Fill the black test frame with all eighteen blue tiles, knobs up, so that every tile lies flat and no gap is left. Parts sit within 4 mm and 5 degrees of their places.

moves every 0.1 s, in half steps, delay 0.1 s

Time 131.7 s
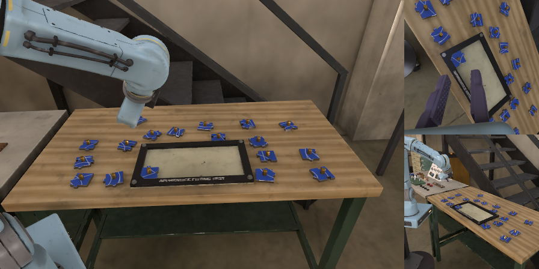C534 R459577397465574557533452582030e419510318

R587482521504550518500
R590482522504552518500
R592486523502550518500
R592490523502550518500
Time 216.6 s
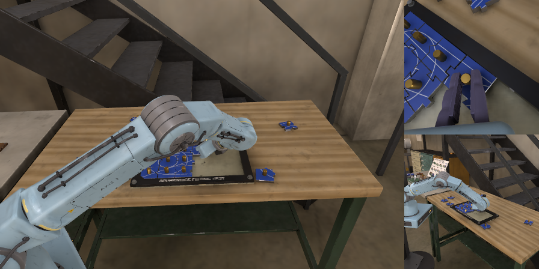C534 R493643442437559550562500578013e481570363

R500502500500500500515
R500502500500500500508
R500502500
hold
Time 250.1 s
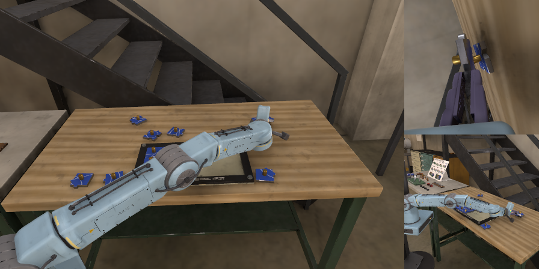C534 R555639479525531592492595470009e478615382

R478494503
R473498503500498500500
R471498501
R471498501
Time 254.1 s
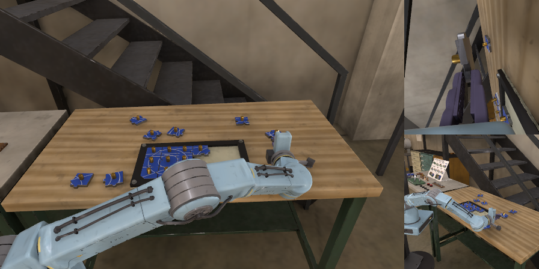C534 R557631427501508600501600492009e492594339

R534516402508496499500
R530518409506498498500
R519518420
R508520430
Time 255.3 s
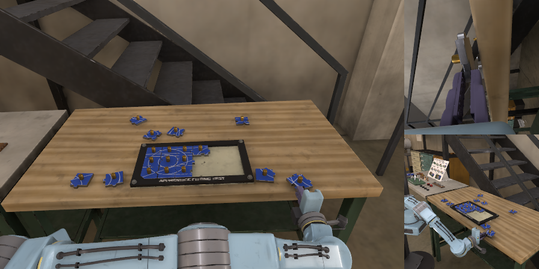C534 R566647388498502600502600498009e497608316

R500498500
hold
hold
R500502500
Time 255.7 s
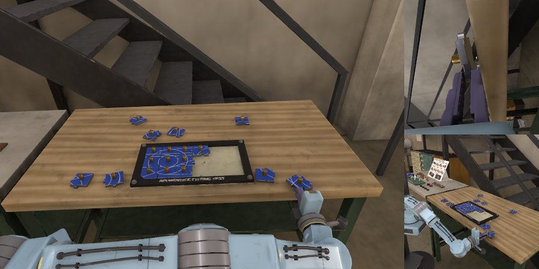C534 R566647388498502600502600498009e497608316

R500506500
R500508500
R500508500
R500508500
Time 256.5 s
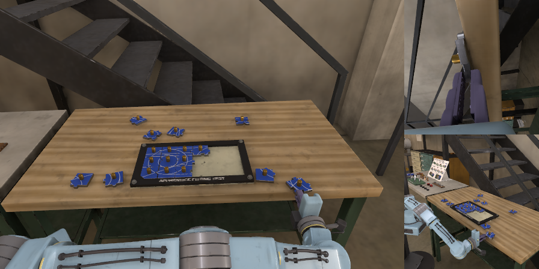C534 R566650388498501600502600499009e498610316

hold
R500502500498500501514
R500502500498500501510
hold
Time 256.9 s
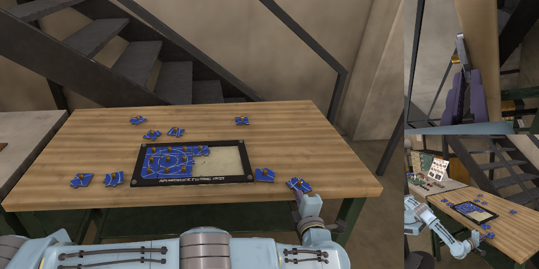C534 R566650388498501600502600499010e498611316

hold
R500500500500500500508
R500504500
R499506498
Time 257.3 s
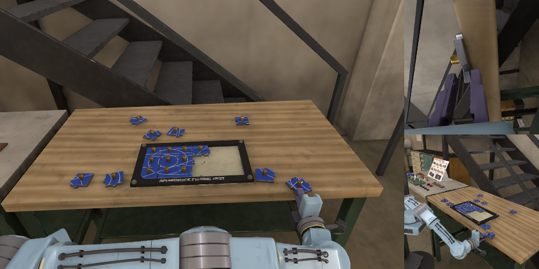C534 R566650388498502600502600498021e498611316

R500504494
R499502485
R500500477
R500494470
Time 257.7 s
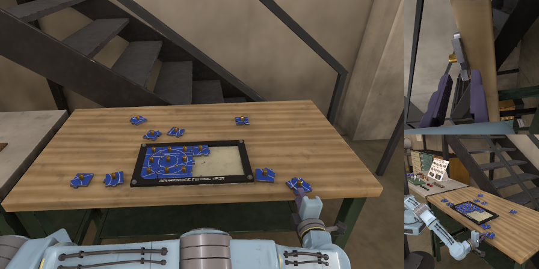C534 R566651386498502600502600498027e498611316

R504482467496500499500
R506470468491500499500
R508456474481500500500
R512446479472500499500
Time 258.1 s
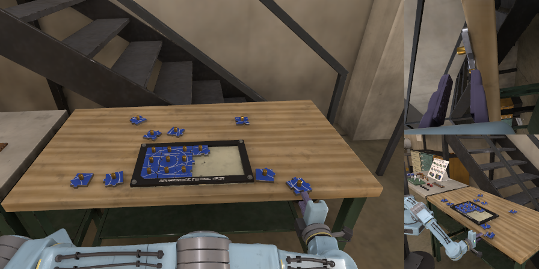C534 R567646379498507600502600493027e496604312

R515442489466500499500
R515448493465500501500
R511462496473500501500
R508476497483500499500
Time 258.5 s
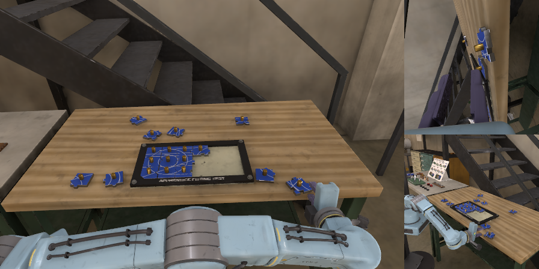C534 R570634376499531595502595469027e493594317

R504492499491502499500
R500496500
R500500500500500500500
hold
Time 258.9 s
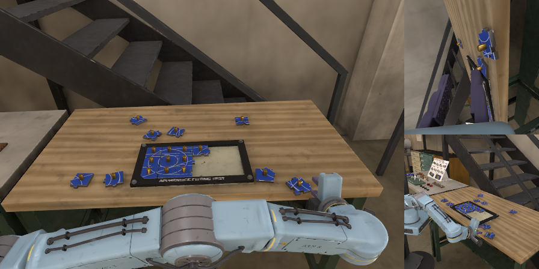C534 R570632376500536593502593464027e493592318

hold
hold
R501500502
R500498506
R501498510499502498500
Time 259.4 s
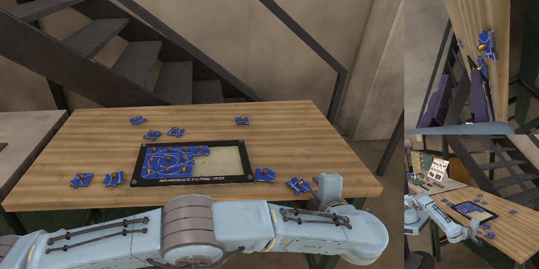C534 R571632376499536593502593464027e493592318

R503496514499504498500
R505494520501506497500
R506494525501508496500
R507494527498510494500
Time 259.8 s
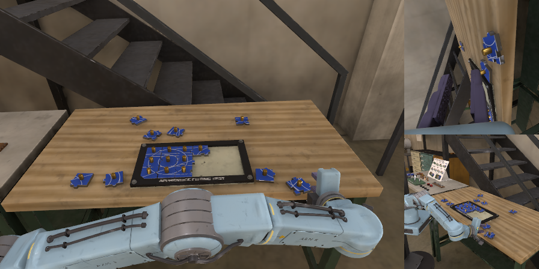C534 R571631380503536593503593464027e492591320

R508492531498510494500
R509492533498512494500
R509494533496514493500
R508490535495516491500
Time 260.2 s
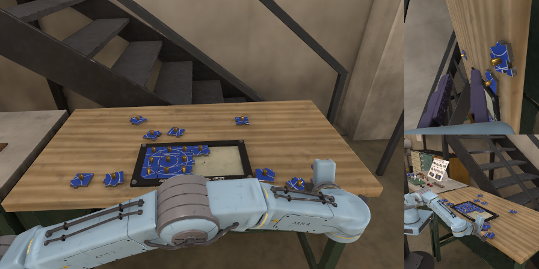C534 R573630387513537592504593462027e491587324

R510492535495518491500
R510492535492518490500
R508492531490520489500
R508492525488522489500
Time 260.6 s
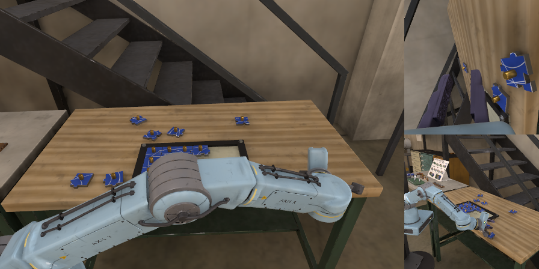C534 R575628394527540588506590457027e487581331

R508494523488524489500
R504496518485524488500
R503494509483524487500
R501494504481526487500
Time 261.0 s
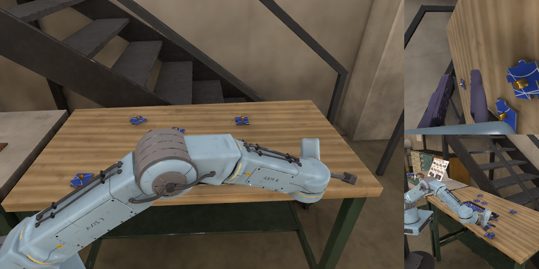C534 R577626398546545577505585447027e481573338

R499496496480528490500
R500494487478528491500
R511498475479528488500
R522504465479530488500e486488513
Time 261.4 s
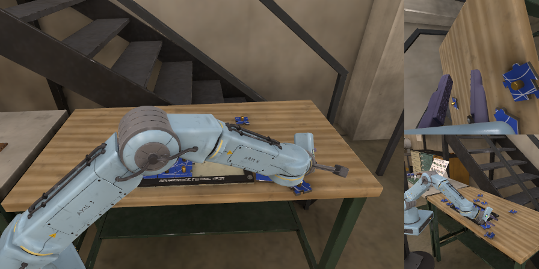C534 R577625396564550558500575434027e474565345

R526508457477530489500e493496511
R522504465475528489500e494500515
R514496480474522492500e493500517
R508490493474518492500e492498520
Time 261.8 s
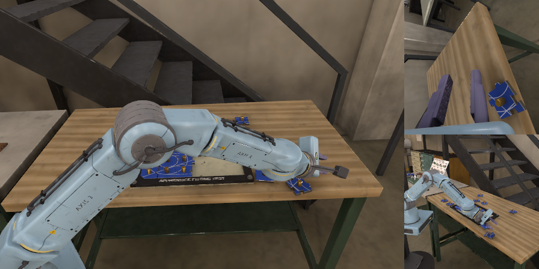C534 R582626388579553531490562422027e472564348

R503488497472516493500e491498522
R494494502472512499500e491500522
R488496502474510505500e490500520
R482498504475510506500e489498518
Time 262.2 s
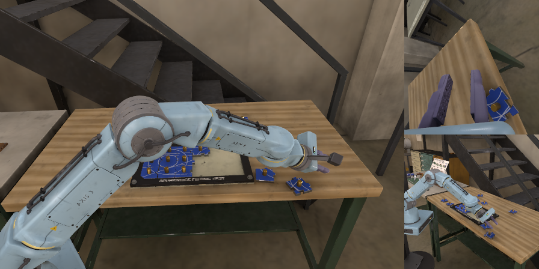C534 R582624388582555514484547413027e470564352

R479500505475508508500e491498518
R476502504477506512500e491498518
R474504505479504513500
R471506508482504515500
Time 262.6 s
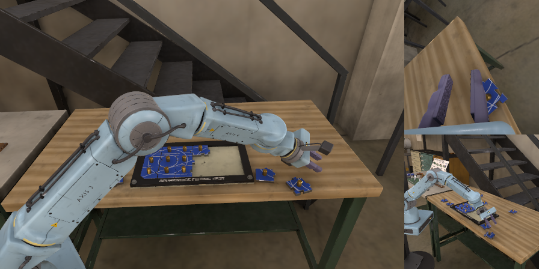C534 R576624389578563498475527407027e468563356

R469508508482502515500e493500515
R470506510484500516500e491500518
R470506510486500515500
R471506508488500515500
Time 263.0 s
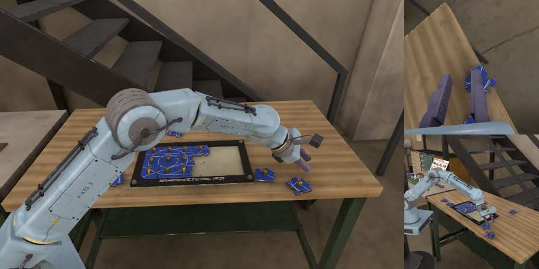C534 R570625390571570490472514405027e466563359

R472506510491500516500
R476506510492498513500
R479506507493498511500e495500510
R481504506495498510500e494500513
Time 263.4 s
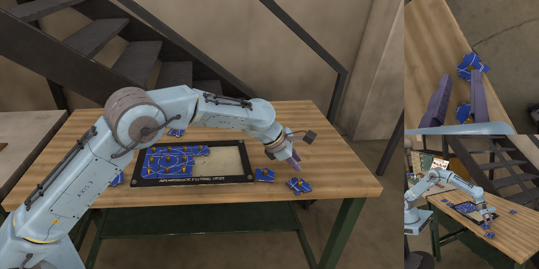C534 R564627392563576485472504404027e465563360

R487502505496498508500e496500508
R491502503498500505500e499500503
R495502504499500503500
hold
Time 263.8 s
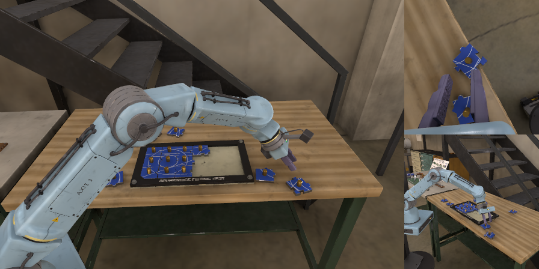C534 R561627393559579483473500404027e464562362

R500500500
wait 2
R500500500501504502505
R501504502501512504500
R501522504501522508500
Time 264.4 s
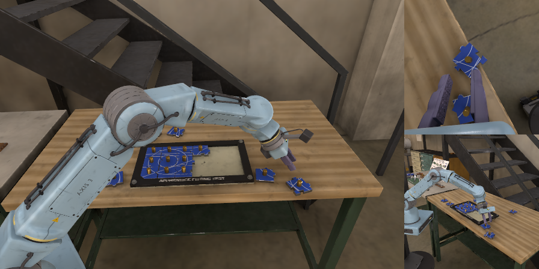C534 R561627393559579483472500404030e464563362

R502542506501528510500
R503552503503522508500
R501548502501514504500
R500528500
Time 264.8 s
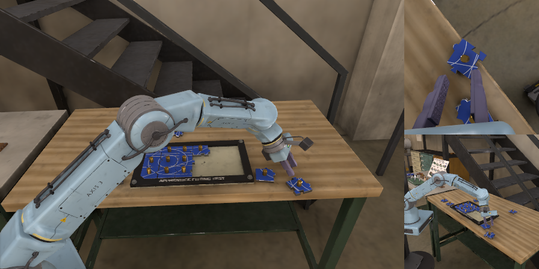C534 R562636394550583474455500411032e469572367

R501510502500502500503
R499500498500500500503
R500500500500500500497
hold
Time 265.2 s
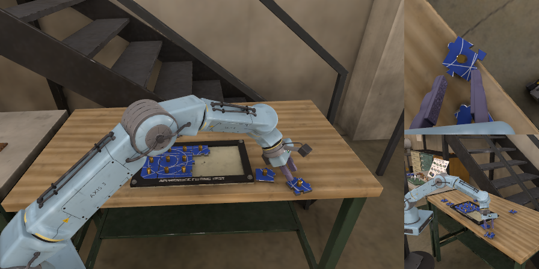C534 R562639394549583473453499412035e470573368

hold
hold
R511506494
R522514490
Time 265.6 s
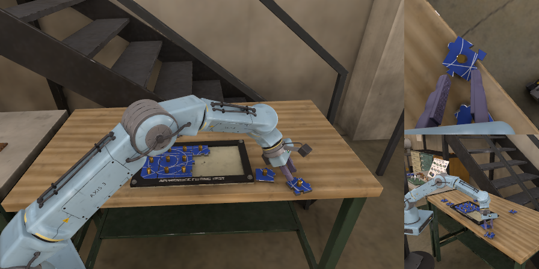C534 R562639394549583473453500412030e470574368

R526520489
R523522492
R520516495
R512512498500500500470
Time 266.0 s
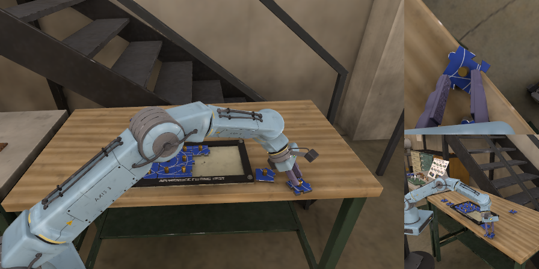C534 R567643392549583473453499412030e474579367

R504504501
hold
hold
hold
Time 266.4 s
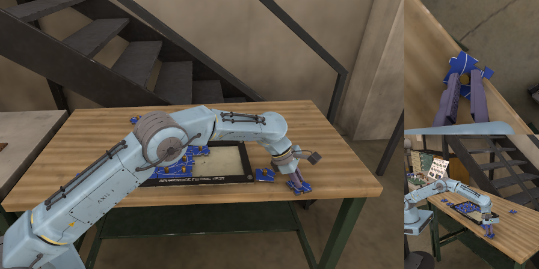C534 R568644392549583473453499412013e475580367

hold
R500498500
R500488500
R499472503
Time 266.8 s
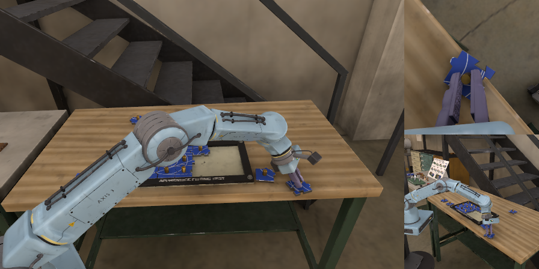C534 R568644392549583473453499412013e475580367

R491454505502500499500
R476444510502502499500
R448450522500506500500
R421464535500508500500
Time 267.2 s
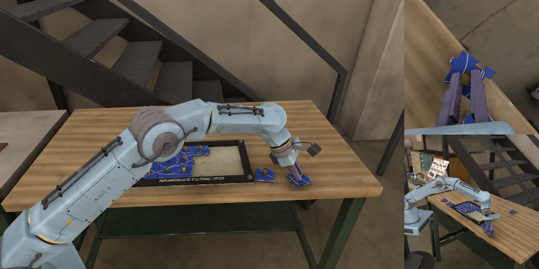C534 R566635393549583474452500412013e472575367

R396480548500510500500
R384492550497512499500
R375500555498514501500
R375500555500514500500
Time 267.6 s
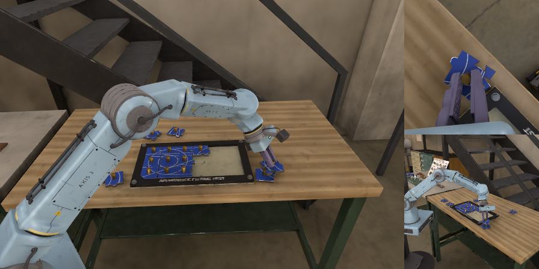C534 R542631404547583469445500416013e454561374

R373500556500514500500
R375498555500514500500
R375500555500514500500
R384500550498514501500
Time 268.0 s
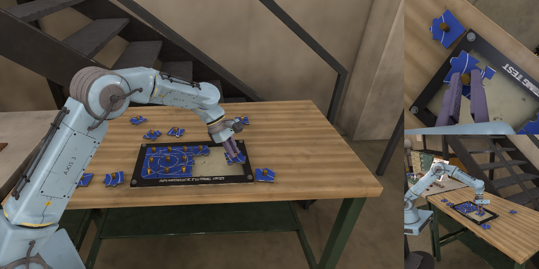C534 R518631415544583466438501422013e442556378

R398504543498512501500
R422508533500510500500
R454522520500506500500
R477536512
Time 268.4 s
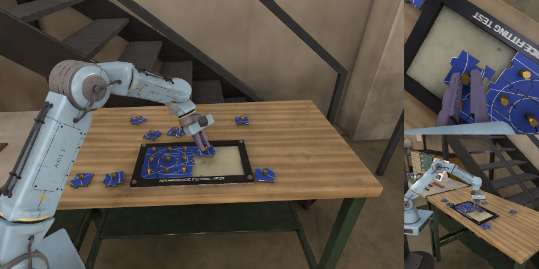C534 R495632424541583462430501428013e431555384

R491538505
R496528501
R500514500
R500504500
